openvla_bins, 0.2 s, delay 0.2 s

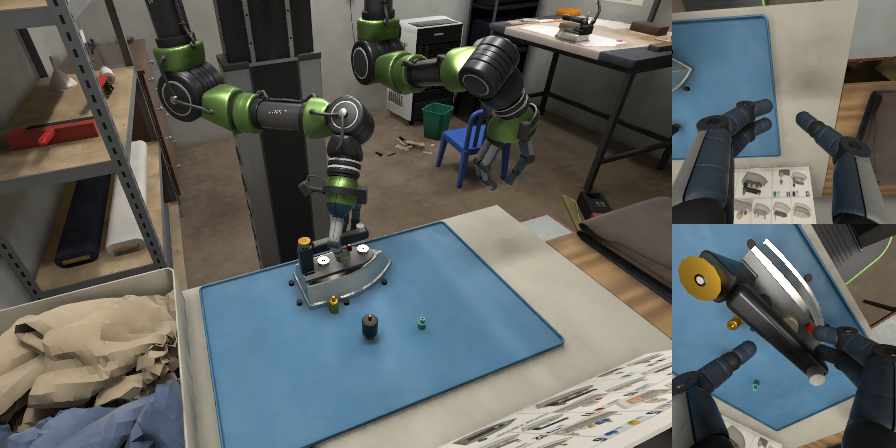R 15 37 809, 3 80 59, 27 -58 77, 59, tips 0 -38 136, 12 37 137, -12 40 137. L 331 -91 821, 4 81 59, 98 -15 15, 25, tips 0 22 145, 12 -21 147, -12 -21 146. Base. Camera 1419, -4 -81 -59

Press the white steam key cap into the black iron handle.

127 127 131 128 128 128 88 128 128 128 128 128 128 128 127 128 128 128 128 128 128 128 52 128 128 128 128 128 128 128 128 128 128 128 128
